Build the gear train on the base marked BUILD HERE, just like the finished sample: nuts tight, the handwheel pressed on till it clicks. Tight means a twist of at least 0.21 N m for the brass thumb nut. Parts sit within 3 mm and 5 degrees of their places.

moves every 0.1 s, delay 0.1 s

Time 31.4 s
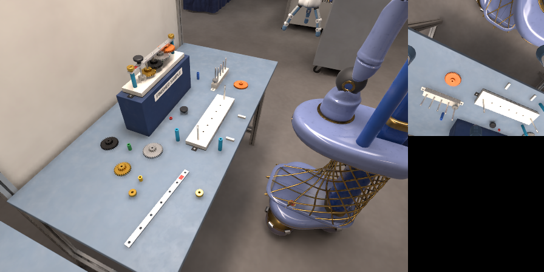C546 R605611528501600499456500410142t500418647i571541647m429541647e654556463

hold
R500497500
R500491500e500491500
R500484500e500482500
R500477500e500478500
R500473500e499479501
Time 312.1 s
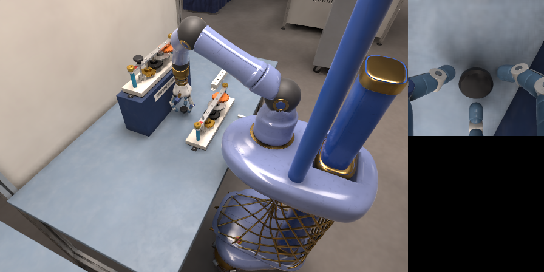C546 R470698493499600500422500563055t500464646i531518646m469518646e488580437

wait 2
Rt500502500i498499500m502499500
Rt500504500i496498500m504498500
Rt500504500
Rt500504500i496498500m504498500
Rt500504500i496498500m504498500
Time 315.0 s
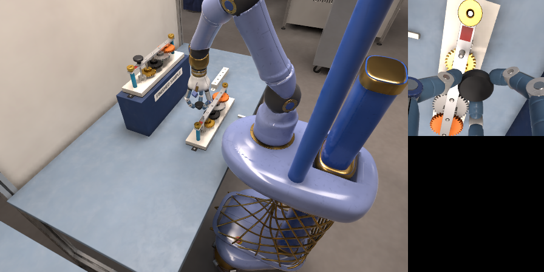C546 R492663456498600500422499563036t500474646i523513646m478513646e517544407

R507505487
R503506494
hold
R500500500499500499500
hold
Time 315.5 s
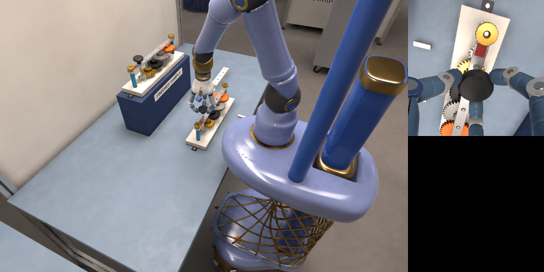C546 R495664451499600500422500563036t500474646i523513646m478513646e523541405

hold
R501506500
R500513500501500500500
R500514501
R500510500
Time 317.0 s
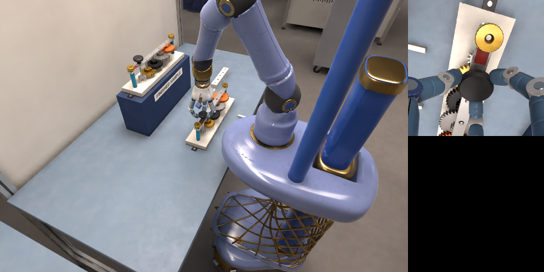C546 R495672451500600500422500563036t500474646i522513646m478513646e515545407

hold
Rt500511496i487492495m513493495
R500501500t500504499i495497499m505498499
Rt500499500i501500500m499500500
Rt500499500i501501500m499500500
Rt500498500i501501500m499501500
Rt500498500i502501500m498501500
Rt500494500i505503500m495503500
Rt500493500i506503500m494504500
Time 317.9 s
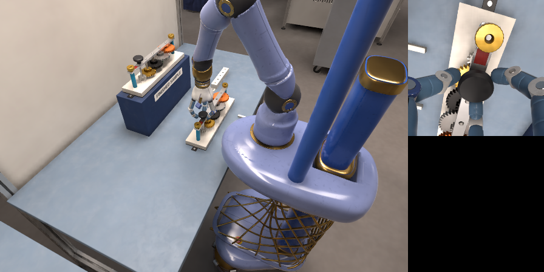C546 R495673452500600500422500563041t500471646i525514646m476514646e515545407

Rt500495500m495503500
hold
R500495500t500496500i505503500m495503500
R500487500t500493500i507504500m493504500
R501475499
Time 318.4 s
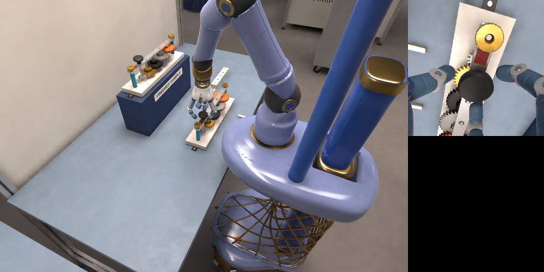C546 R495672452500600500422500563056t500464646i531518646m469518646e516545407

R503463498t500496500
R506459496e543483491
R509462493
R511468490e563484522
R512477491499500498500e571489550
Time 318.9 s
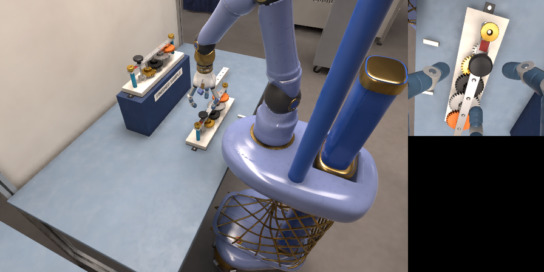C546 R497654450499600500422499563069t500457646i537521646m463521646e536536404

R510484496500500499500e557499551
R504490500
R501496498
R500499498
hold
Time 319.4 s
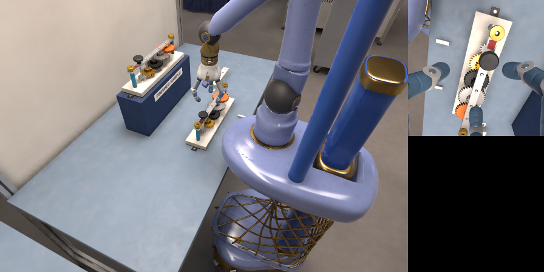C546 R501646447500600500422500563069t500457646i537521646m463521646e560534422

hold
hold
hold
hold
hold
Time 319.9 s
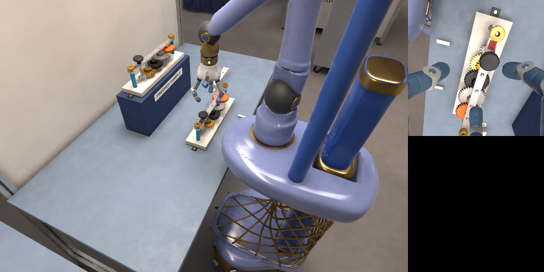C546 R501646447500600500422500563069t500457646i537521646m463521646e560534422

hold
hold
hold
hold
hold
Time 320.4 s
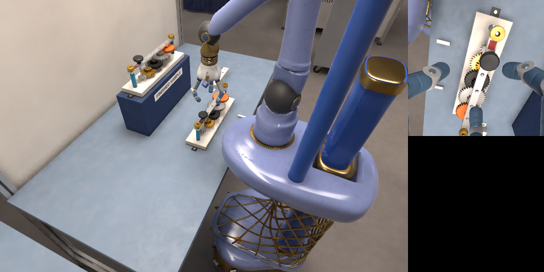C546 R501646447500600500422500563069t500457646i537521646m463521646e560534422

done
